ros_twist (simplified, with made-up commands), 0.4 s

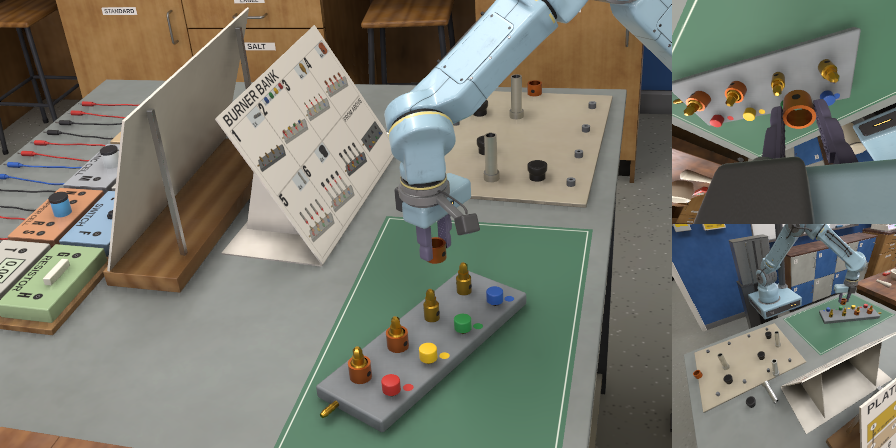R 539 253 135, 0 0 -100, -46 -89 0, 30. Base. Camera 262 1320 860, 31 -80 -52, -95 -30 -11

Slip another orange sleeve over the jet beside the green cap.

twist: {linear: {x: 0.011, y: 0.057, z: -0.101}, angular: {x: 0.01, y: -0.01, z: 0.08}}
gripper: {position: 0.020}
cmd_vel: {linear: {x: 0.000, y: 0.000}, angular: {z: 0.000}}
